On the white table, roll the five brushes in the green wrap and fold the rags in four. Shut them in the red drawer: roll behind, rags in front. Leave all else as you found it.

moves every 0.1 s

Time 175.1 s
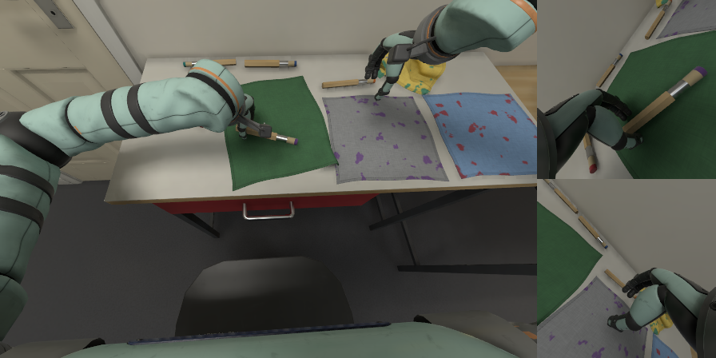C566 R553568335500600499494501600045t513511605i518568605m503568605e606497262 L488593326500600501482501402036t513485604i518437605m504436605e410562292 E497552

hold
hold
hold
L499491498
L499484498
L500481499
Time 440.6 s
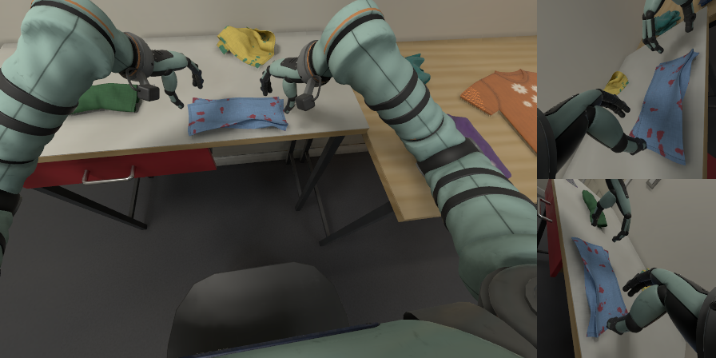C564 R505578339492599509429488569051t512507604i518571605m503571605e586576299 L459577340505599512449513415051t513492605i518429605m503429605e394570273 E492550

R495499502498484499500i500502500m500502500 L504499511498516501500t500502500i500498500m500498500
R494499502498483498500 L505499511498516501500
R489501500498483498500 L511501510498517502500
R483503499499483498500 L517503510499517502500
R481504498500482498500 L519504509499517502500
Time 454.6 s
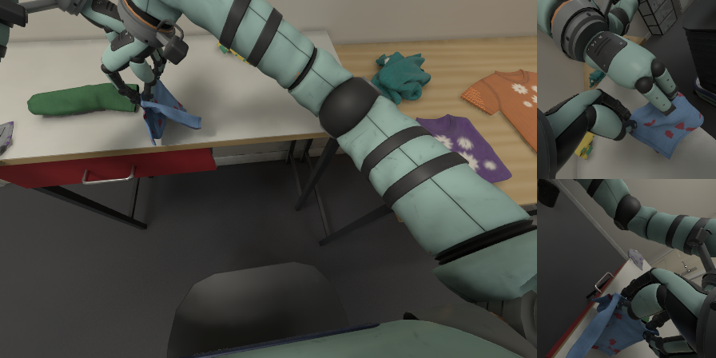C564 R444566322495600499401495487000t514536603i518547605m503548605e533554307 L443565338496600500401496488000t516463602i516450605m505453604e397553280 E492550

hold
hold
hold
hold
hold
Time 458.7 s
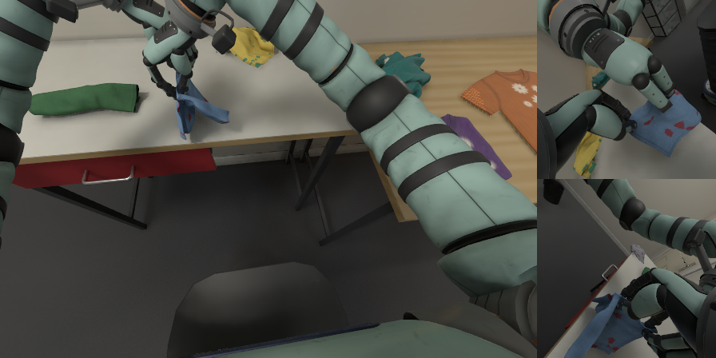C564 R461565327499600500401499487000t514536603i518547605m504548605e544555310 L459564342498600500401498488000t516462602i516450605m505453604e405553286 E492550

R536497508500500497500 L535498507e528504513
R532498506500500497500 L532500506501500497500
R529501505500500497500 L529502505501500497500
R526503503500500497500 L526502504501499497500
R525503502500500496500 L525502503501499497500
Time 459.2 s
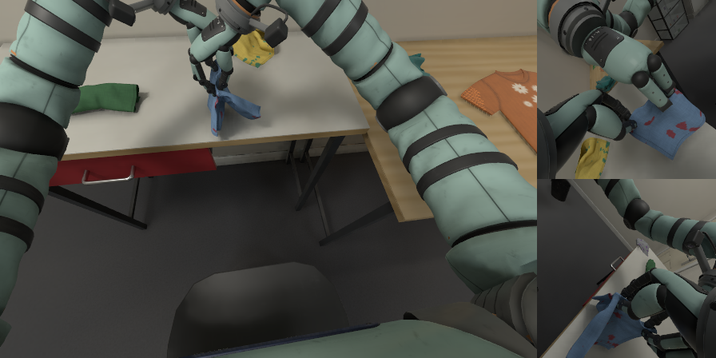C564 R477566330503600501401503487000t514536603i518547605m504548605e558556311 L476566346504600500401504487000t516462602i516450605m505453604e417555291 E492550

R525504502500500496500 L525502503501500497500
R522504502500499497500 L524503503501500496500
R511504500500500496500 L512504501501500496500
R499505498500500495500 L497505498501500496500t502474484
R491505496501500495500 L490506496501500495500
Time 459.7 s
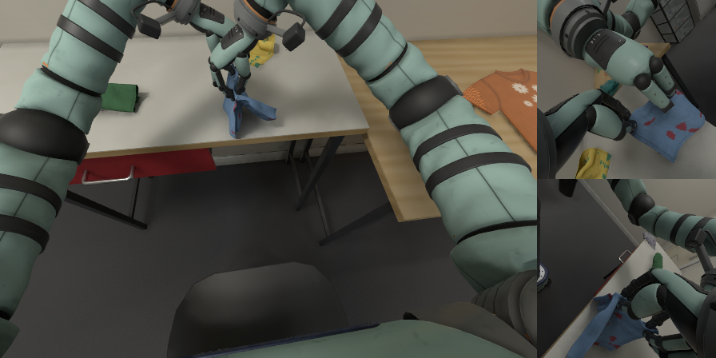C564 R484569331511599501401511487000t514536603i518547605m504548605e563555311 L482569347511599502401511488000t516462602i516450605m505453604e421558292 E492550

R489505496501500495500 L489507495501500495500
R489505496501500495500e485501500 L490506496501500495500
R489505496501500496500 L490506496501500495500
R487507496501500495500 L488506495501500495500
R484510495501500494500 L484508494500500495500
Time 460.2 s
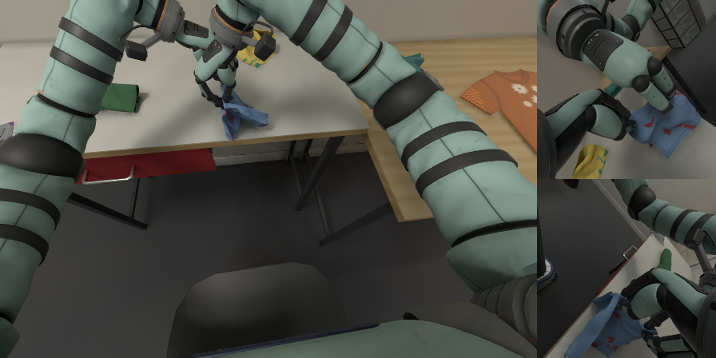C564 R477574330521598502403521487000t514536603i518547605m504547605e556554311 L476573345520598504403521488000t516462602i516450605m505453604e415566287 E492550

R482511493501500494500 L482509493500500494500
R483510493501500495500 L482509492501500494500
R484509494501500495500 L483509493501500494500
R486509494501500495500 L486509494500500495500
R492505496501500497500 L492505496500500497500
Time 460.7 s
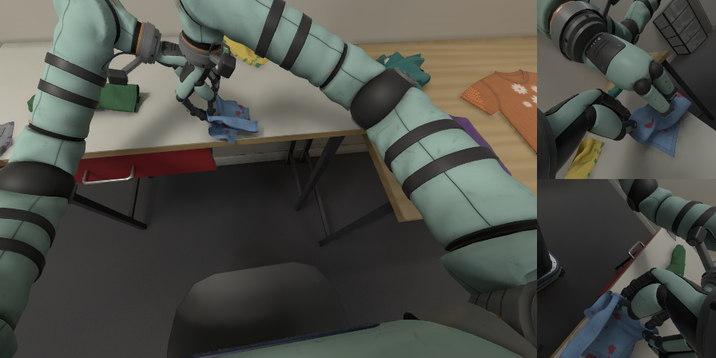C564 R469580327531595503406531487000t514536603i518547605m504547605e546553311 L468579342531595505406531488000t516462602i516450605m505453604e409575281 E492550

L498501498
hold
hold
R501498499
hold
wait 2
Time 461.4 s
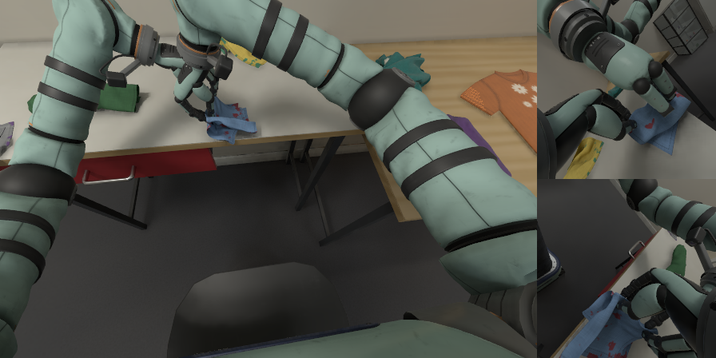C564 R469580327531595504406531488000t514536603i518547605m504547605e545553310 L468579342531595505406531488000t516462602i516450605m505453604e408575280 E492550

hold
R504490500 L504490500
R507481501 L507482501
R507479502 L508478502
R507480502 L508478503
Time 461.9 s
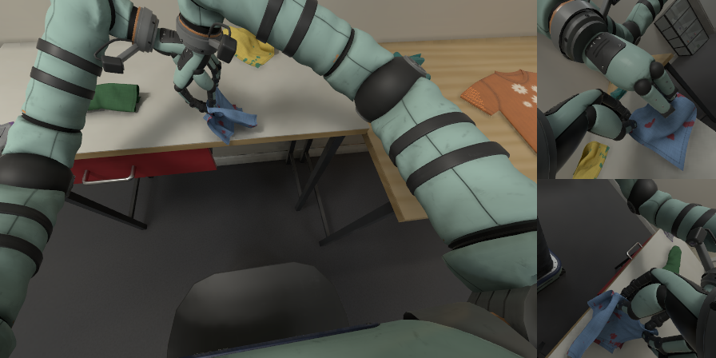C564 R471574328531595504406531488000t514536603i518547605m504547605e546549311 L470572343531595505406531488000t516462602i516450605m505453604e409571283 E492550

R508480502 L508479504
R509481502500500499500 L509480504
R513483502 L512484504500500499500
R518486502500500499500 L516488503501500498500
R521488502500500498500 L519490503e517498508
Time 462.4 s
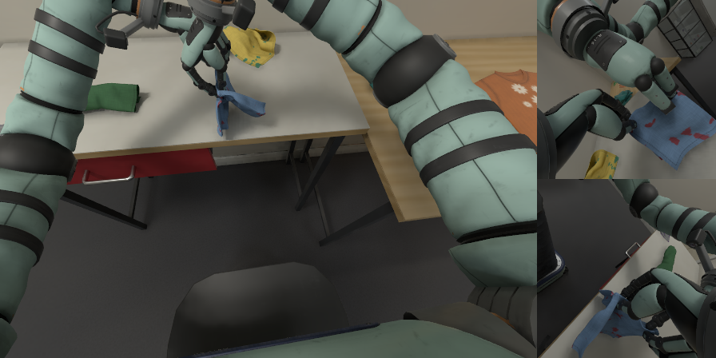C564 R478565330532595504406532488000t514536603i518547605m504547605e550543312 L477564346532595505406533489000t516462602i516450605m505453604e413565287 E492550

R521489502 L520490503501500499500
R520489502500500499500 L519490503500500498500
R517489502500500498500 L517490502
R510493500 L510493501
hold
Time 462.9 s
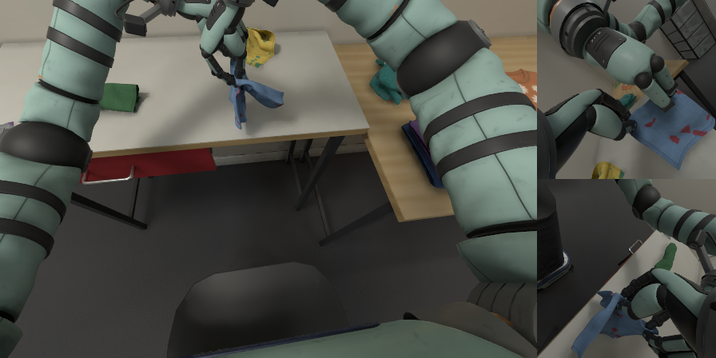C564 R486561332534594504407535488000t514536603i518547605m504547605e557539312 L484560347534594504407534489000t516462602i516450605m505453604e420563290 E492550

hold
hold
hold
hold
hold
